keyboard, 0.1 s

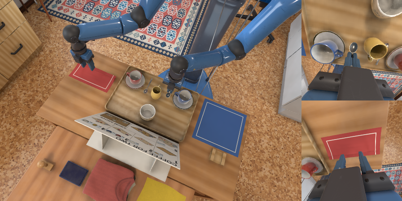R -278 831 575, 6 100 -2, -92 7 39, 43. L 166 853 460, 0 100 0, -91 0 40, 5. Base. Camera 926, 6 91 42, 100 -7 0

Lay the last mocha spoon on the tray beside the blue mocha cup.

L> f3 s1 x5
